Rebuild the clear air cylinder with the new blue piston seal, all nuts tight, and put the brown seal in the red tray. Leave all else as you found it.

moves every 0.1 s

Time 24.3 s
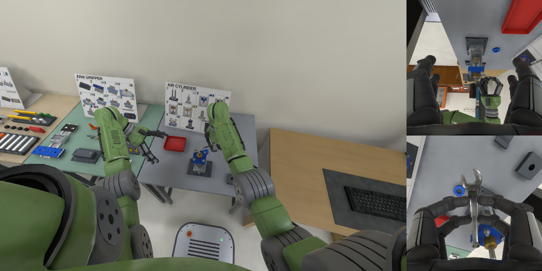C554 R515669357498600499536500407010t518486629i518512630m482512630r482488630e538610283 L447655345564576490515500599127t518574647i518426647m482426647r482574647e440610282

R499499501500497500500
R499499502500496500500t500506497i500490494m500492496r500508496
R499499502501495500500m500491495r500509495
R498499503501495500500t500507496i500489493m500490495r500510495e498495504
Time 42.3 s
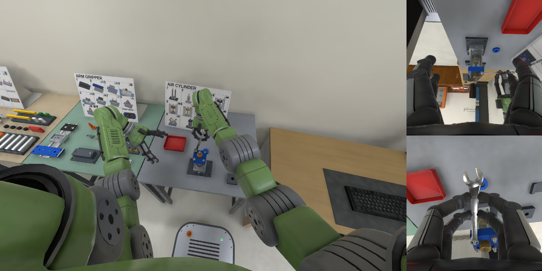C554 R500667371498600493596500471008t519489645i518513646m482511646r482489646e528594303 L448654345564576490515500599127t518574647i518426647m482426647r482574647e440608281

R501496498503500499500
R501496498503500499500
R501496498503500499500
R501496498503500499500
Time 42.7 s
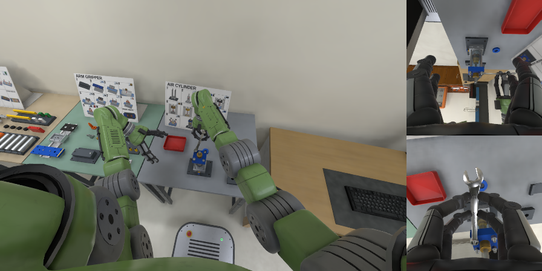C554 R500666371499600497596500471008t519489645i518513646m482511646r482489646e528596300 L447654345564576490515500599127t518574647i518426647m482426647r482574647e440608281

R501496498503500499500
R501497499
R501497499
hold
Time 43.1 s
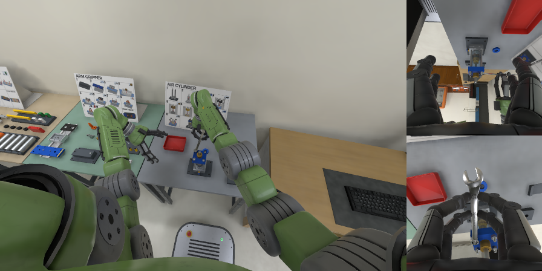C554 R500665371500600499596500471008t519489645i518513646m482511646r482489646e528597299 L447654345564576490515500599127t518574647i518426647m482426647r482574647e440608281

R501497499
R502497499
R502496499
hold
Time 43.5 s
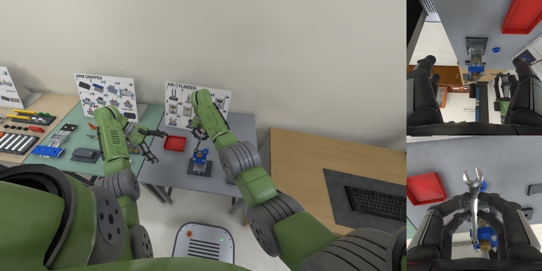C554 R500664371500600500596500471008t519489645i518513646m482511646r482489646e528597299 L447654345564576490515500599127t518574647i518426647m482426647r482574647e440608281

hold
hold
R501498498
R501496498
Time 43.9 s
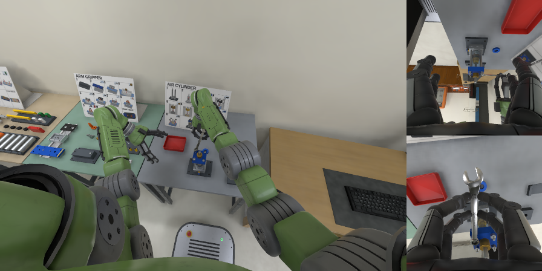C554 R500664371500600499596500471008t519489645i518513646m482511646r482489646e528597299 L447654345564576490515500599127t518574647i518426647m482426647r482574647e440608281

R500494498
R500493498
R501493498
R503492498500501500500
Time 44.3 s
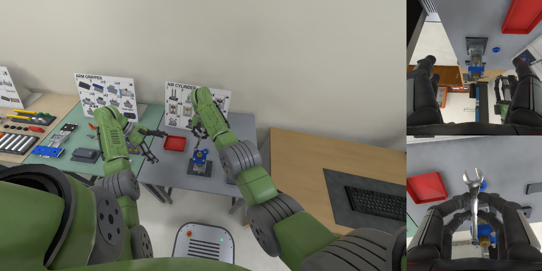C554 R500662371500600500596500471008t519489645i518513646m482511646r482489646e528596299 L447654345564576490515500599127t518574647i518426647m482426647r482574647e440608281

R505491496500505500500
R508490493500509500500
R511494491500513500500
R514497490500515500500
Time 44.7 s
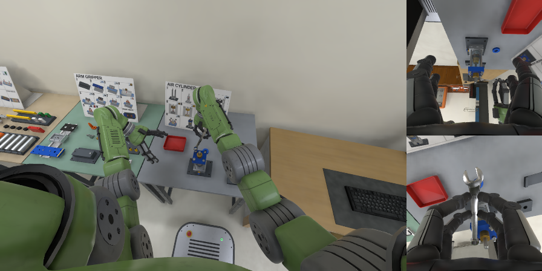C554 R503659369500600500590500457008t519489645i518513646m482511646r482489646e530597296 L447654345564576490515500599127t518574647i518426647m482426647r482574647e440608281

R515499488500517500500
R515498488500517500500
R515499489500517500500
R515499489499517500500
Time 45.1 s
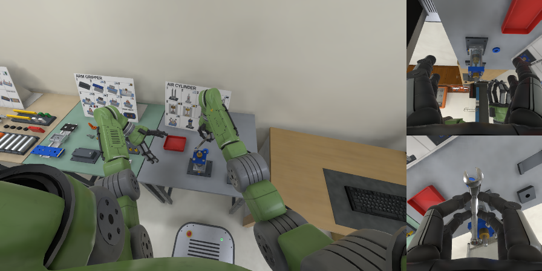C554 R508659365499600500579501439008t519489645i518513646m482511646r482489646e533601291 L447654345564576490515500599127t518574647i518426647m482426647r482574647e440608281

R515499489499518500500
R514499489500518500500t500532479m500455463
R515500489500517500500
R516499489499517500500
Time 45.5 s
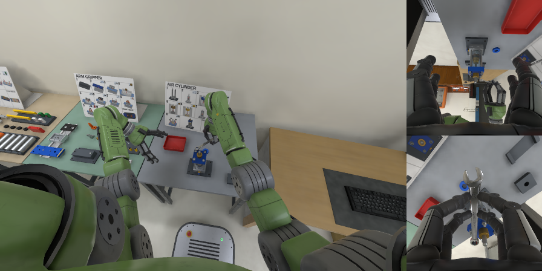C554 R515659360499600500559501419008t519489645i518513646m482511645r482489646e537605287 L447654345564576490515500599127t518574647i518426647m482426647r482574647e440608281

R515499489499517500500
R514500489499517500500
R514500489500518499500
R514499488500518500500
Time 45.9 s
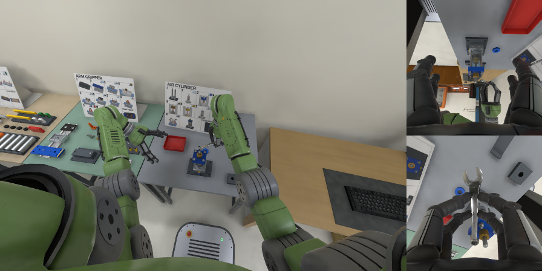C554 R520659357499600500539500408008t519489645i518513646m482511645r482489646e540608283 L447654345564576490515500599127t518574647i518426647m482426647r482574647e440608281

R511499487500517500500
R507500485499517500500
R504500484499517500500
R502500483499517500500
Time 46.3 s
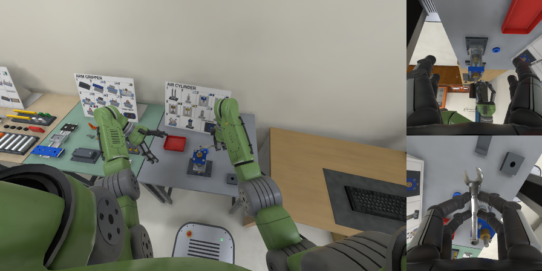C554 R523659350499600500512500401008t519489645i518513646m482511645r482489646e541611277 L447654345564576490515500599127t518574647i518426647m482426647r482574647e440608282

R502499483500517500500
R501499482500517500500
R501499482500518500500
R501500483499518500500
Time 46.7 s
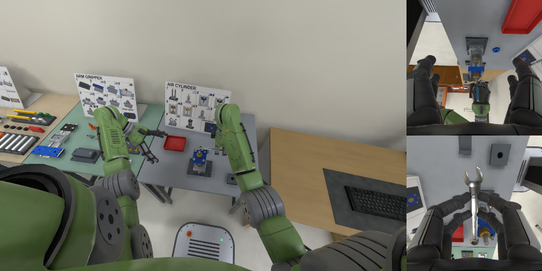C554 R523659344499600501487501401008t519489645i518513646m482511645r482489646e543614271 L447654345564576490515500599127t518574647i518426647m482426647r482574647e440608282

R502501483499517500500
R502500483499517500500
R502500483500517500500
R502500483500517500500
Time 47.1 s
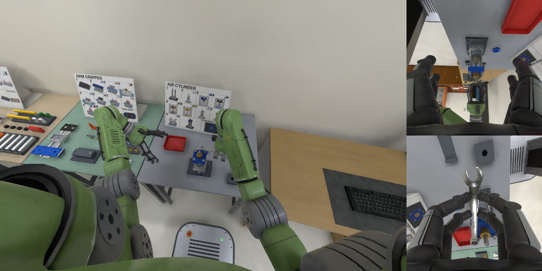C554 R523659337499600501463500407008t519489645i518513646m482511645r482489646e544617265 L447654345564576490515500599127t518574647i518426647m482426647r482574647e440608282

R501501483499517500500
R501500483499517500500
R501502485500515500500
R501504487500513500500
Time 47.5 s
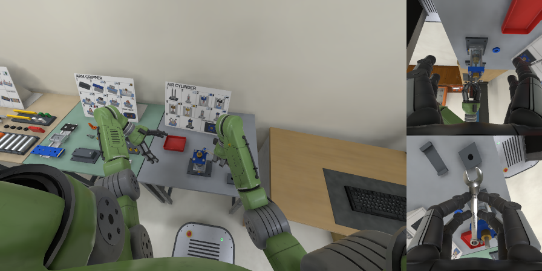C554 R523660331499600501442500418008t519489645i518513646m482511645r482489646e545619260 L447654345564576490515500599127t518574647i518426647m482426647r482574647e440608282

R501506491499509500500
R501505495
R501503498500501500500
hold
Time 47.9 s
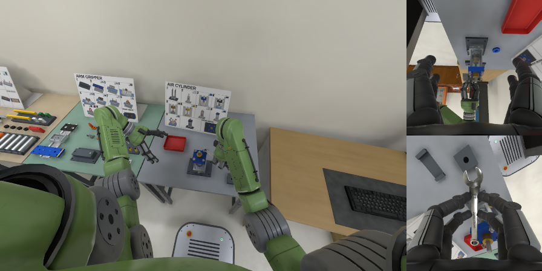C554 R524662329500600500438500422008t519489645i518513646m482511645r482489646e545621258 L447654345564576490515500599127t518574647i518426647m482426647r482574647e440608282

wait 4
R500500499
hold
hold
hold
R500500499
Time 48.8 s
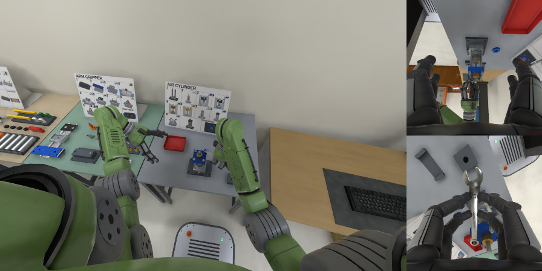C554 R523662329500600500438500422008t519489645i518513646m482511645r482489646e545621258 L447654345564576490515500599127t518574647i518426647m482426647r482574647e440608282

R499501499
R499503499
R500503499
R501503499
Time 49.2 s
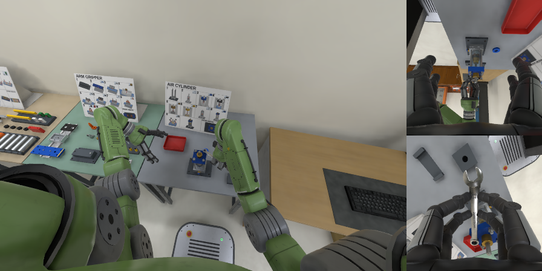C554 R523663329500600500438500422008t519489645i518513646m482511645r482489646e545622258 L447654345564576490515500599127t518574647i518426647m482426647r482574647e440608282

R501502499
hold
hold
hold
R501501499
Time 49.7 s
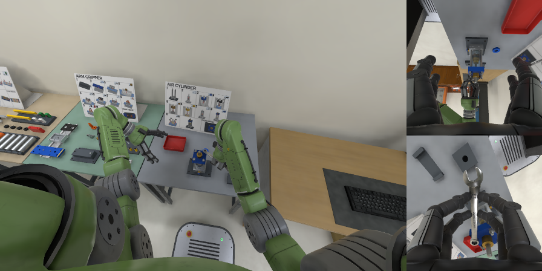C554 R523664330500600500438500422008t519489645i518513646m482511645r482489646e545622258 L447654345564576490515500599127t518574647i518426647m482426647r482574647e440608282

R501502499
R501502499
R500501498
R501502498
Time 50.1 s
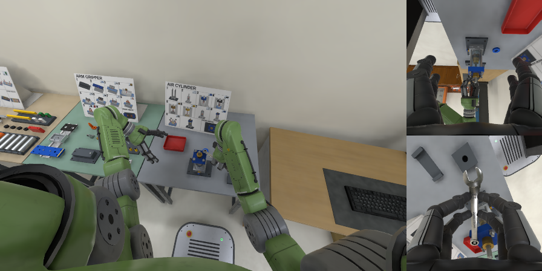C554 R523665329500600500438500422008t519489645i518513646m482511645r482489646e545623258 L447654345564576490515500599127t518574647i518426647m482426647r482574647e440608282

R501502499
hold
R501500499
hold
hold
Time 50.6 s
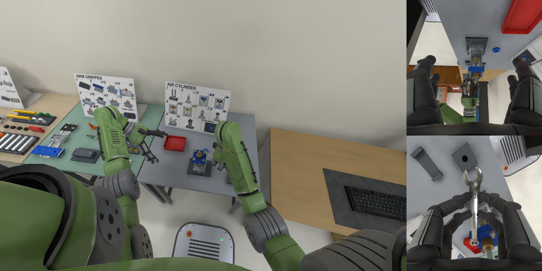C554 R523666330500600500438500422008t519489645i518513646m482511645r482489646e545623258 L447654345564576490515500599127t518574647i518426647m482426647r482574647e440608282

R502500500500498500500
R503500501500496500500
R503499502500495500500
R503499502500496500500
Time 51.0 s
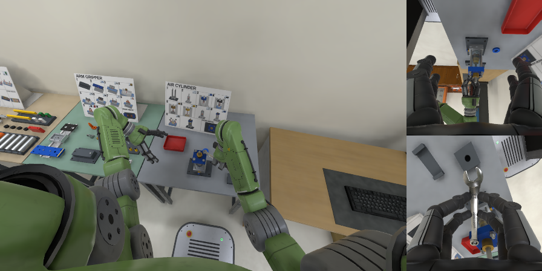C554 R524666331500600500442500419008t519489645i518513646m482511645r482489646e545623259 L447654345564576490515500599127t518574647i518426647m482426647r482574647e440608282

hold
R502499500501499500500
R501499499
hold
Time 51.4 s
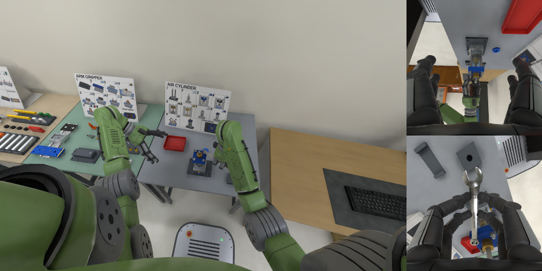C554 R524666331500600500443500418008t519489645i518513646m482511645r482489646e545623259 L447654345564576490515500599127t518574647i518426647m482426647r482574647e440608282

hold
R502499500500498501500
R503499502500496501500
R503499502500495500500t499532480m500455464r500545464
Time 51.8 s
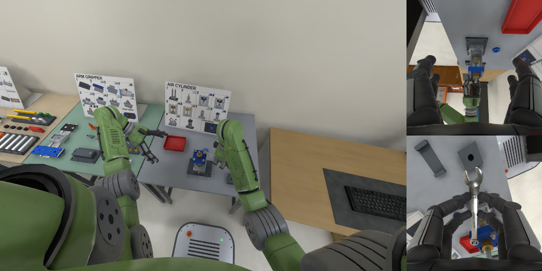C554 R524666331499600500445500416008t519489645i518513646m482511645r482489646e545623259 L447654345564576490515500599127t518574647i518426647m482426647r482574647e440608282

R503499502500495500500
R502499501
hold
hold
R501499500501498500500
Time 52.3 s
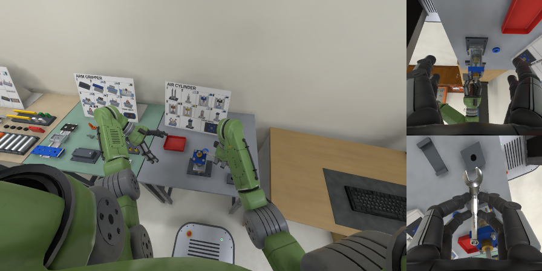C554 R525666332499600500449500414008t518489645i518513646m482511645r482489646e545622260 L447654345564576490515500599127t518574647i518426647m482426647r482574647e440608282

R502499502500496500500
R503499503500495500500
R503499502500495500500
R502499501
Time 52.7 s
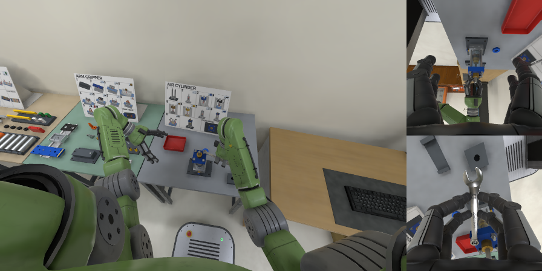C554 R526666334500600500454500411008t518489645i518513646m482511645r482489646e545622261 L447654345564576490515500599127t518574647i518426647m482426647r482574647e440608282

hold
hold
hold
R501499500501498500500
R502499502500496500500
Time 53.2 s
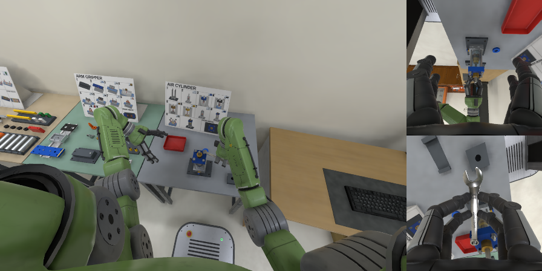C554 R526666334500600500456500410008t518489645i518513646m482511645r482489646e545622261 L447654345564576490515500599127t518574647i518426647m482426647r482574647e440608282

R502499503500495500500
R502499503500495501500
R502500503501495501500
R502499503501495500500
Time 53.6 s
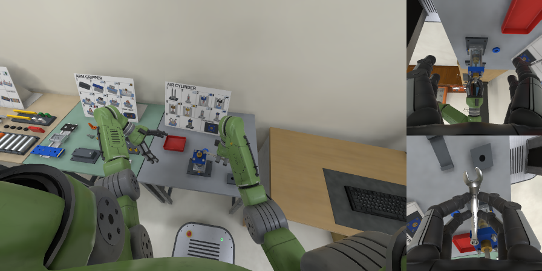C554 R526666336499600500462500407008t518489645i518513646m482511645r482489645e545621263 L447654345564576490515500599127t518574647i518426647m482426647r482574647e440608282

hold
R501499500500499500500
hold
hold
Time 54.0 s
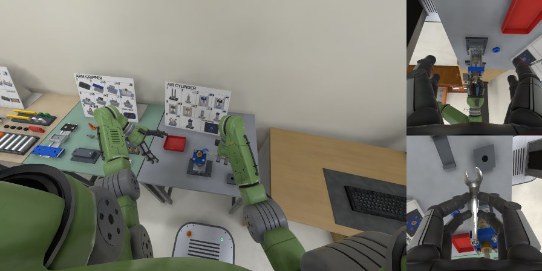C554 R527666336499600500465500406008t518489645i518513646m482511645r482489645e545621263 L447654345564576490515500599127t518574647i518426647m482426647r482574647e440608282

R501499501500498500500
R502499503500495500500
R502499504500493500500
R502499504500493500500
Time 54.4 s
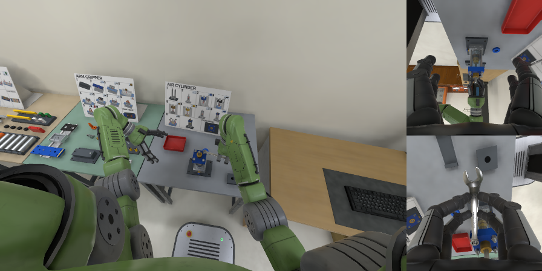C554 R527666338500600500471500404008t518489645i518513646m482511645r482489645e545620264 L447654345564576490515500599127t518574647i518426647m482426647r482574647e440608282

R502499504500494500500
R502499504501494500500
hold
hold
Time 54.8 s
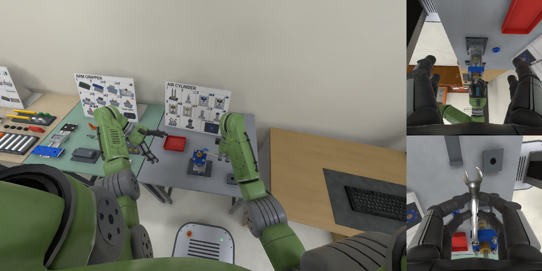C554 R528666340500600500478500402008t518489645i518513646m482511645r482489645e545620266 L447654345564576490515500599127t518574647i518426647m482426647r482574647e440608282

hold
R501499501500497501500
R502499504500494501500
R502499505500493500500
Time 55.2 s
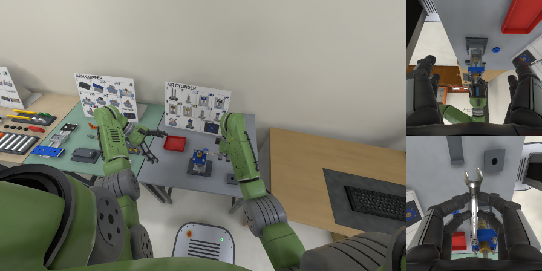C554 R528666340499600500481500402008t518489645i518513646m482511645r482489646e545619267 L447654345564576490515500599127t518574647i518426647m482426647r482574647e440608282

R502499505500493500500
R501499505500492500500t501532480
R501499505500492500500
R501499505501493500500
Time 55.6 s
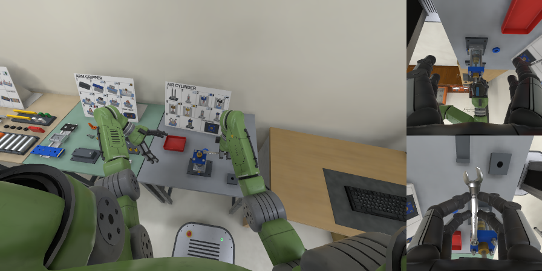C554 R528666343500600500493500400008t519489645i518513646m482511645r482489645e545618269 L447654345564576490515500599127t518574647i518426647m482426647r482574647e440608282

R501499505501494500500
R501499503501496500500
hold
hold
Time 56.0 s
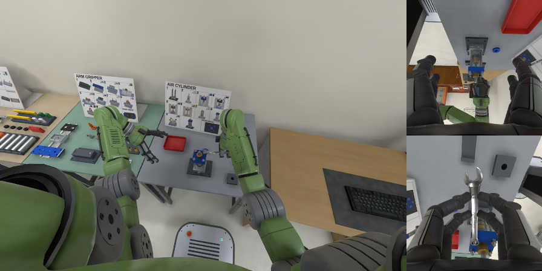C554 R529666345500600500499500400008t519489645i518513646m482511645r482489645e544618270 L447654345564576490515500599127t518574647i518426647m482426647r482574647e440608282

R500499501500497500500
R500499504500494500500
R500499505500493501500
R500499504500494501500
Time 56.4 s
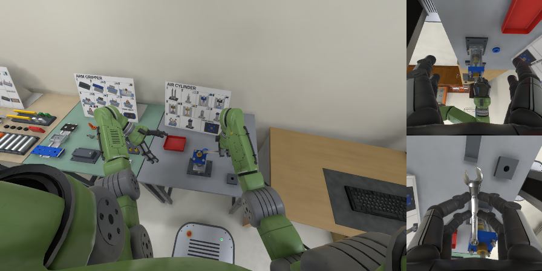C554 R528666346499600500506500400008t519489645i518513646m482511645r482489645e544617272 L447654345564576490515500599127t518574647i518426647m482426647r482574647e440608282

R500499504500494500500
R500499504500493500500
R500499505500493500500
R500498505501493500500
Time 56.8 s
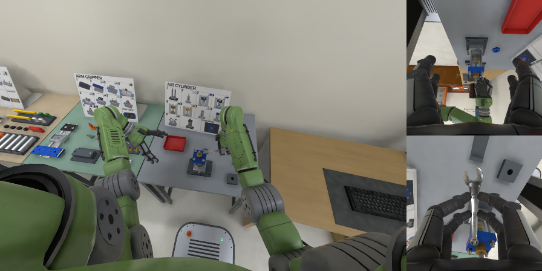C554 R528666349499600500515500401008t519489645i518513646m482511645r482489645e544616274 L447654345564576490515500599127t518574647i518426647m482426647r482574647e440608282

R500499504501493500500
R500499504501493500500
R499499505500493500500
R499499505500493500500
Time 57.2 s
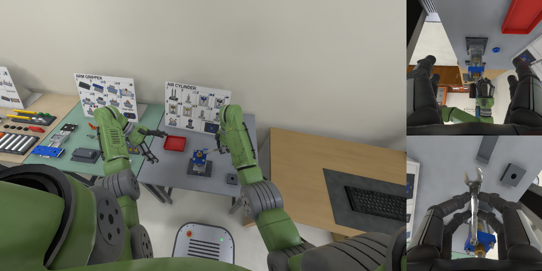C554 R528666351500600500524500403008t519489645i518513646m482511645r482489645e543615276 L447654345564576490515500599127t518574647i518426647m482426647r482574647e440608282

R499499504500493501500
R499499503500494501500
R500499502500496500500
hold
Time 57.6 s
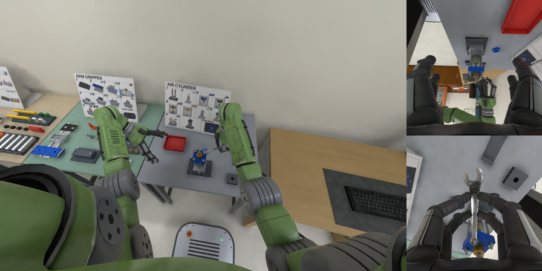C554 R527666353499600500533500406008t519489645i518513646m482511645r482489645e543614278 L447654345564576490515500599127t518574647i518426647m482426647r482574647e440608281

hold
hold
R501499497501502500500
R502499495500504500500
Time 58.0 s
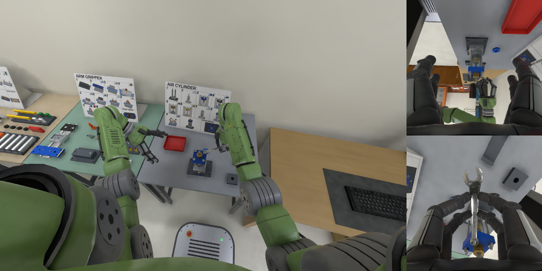C554 R527666353500600500533500406008t519489645i518513646m482511645r482489645e543614278 L447654345564576490515500599127t518574647i518426647m482426647r482574647e440608281

R502498496
hold
R501497499
R501496499
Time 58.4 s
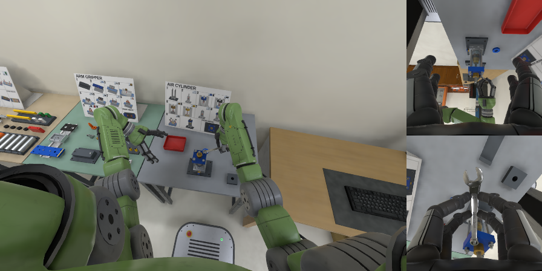C554 R528665352500600500530500405008t519489645i518513646m482511645r482489645e543614277 L447654345564576490515500599127t518574647i518426647m482426647r482574647e440608282

R501495499
R501495498
R500494498
R500492498
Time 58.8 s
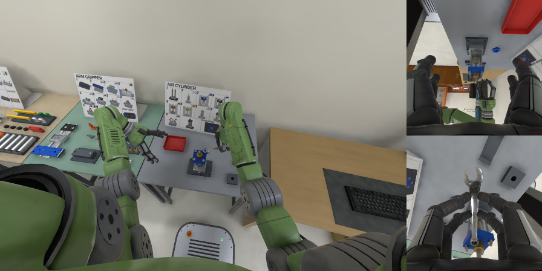C554 R528663352500600500530500405008t519489645i518513646m482511645r482489645e543613277 L447654345564576490515500599127t518574647i518426647m482426647r482574647e440608282

R501492498500501501500
R502493496500502500500
R502493491500506500500
R501493485500510500500
